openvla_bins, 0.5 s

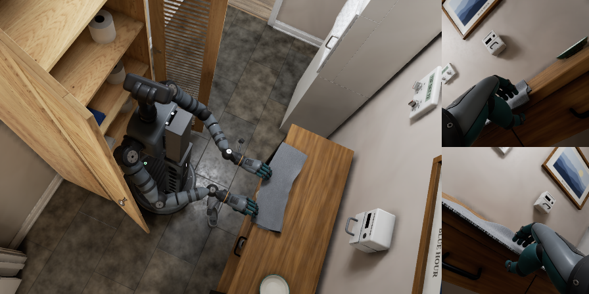R 230 136 1703, 62 59 52, 65 -1 -76, 46, tips 15 16 124, 21 77 125, 4 78 125, -12 78 122, -28 80 109. L 141 332 1610, 61 56 56, -68 1 73, 46, tips 14 -16 124, 21 -77 125, 4 -78 126, -12 -78 121, -27 -80 109. Camera 2402, 13 -37 -92

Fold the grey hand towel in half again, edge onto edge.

137 132 130 127 129 127 118 128 130 128 128 126 128 128 127 128 128 127 128 128 127 128 135 131 130 126 127 128 117 129 126 128 128 130 128 128 130 128 128 130 128 128 130 128
